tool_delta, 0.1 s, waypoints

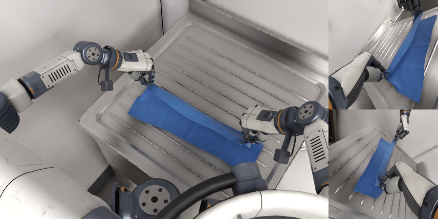R 192 769 358, 1 100 0, -80 1 60, 0, tips 15 38 125, 17 51 126, 6 45 63, -10 43 56, -22 42 50. L -88 768 554, 17 98 6, -94 18 -30, 0, tips 14 -41 125, 16 -54 126, 6 -45 62, -10 -43 56, -22 -42 51. Camera 846, -4 86 51, 100 5 0

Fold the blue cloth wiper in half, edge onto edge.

R518496505500501504501t501513495i502485494m500500500r500500500l501499501 L520520498493503513501t502484494i502517493m500500500r500500500l500500500
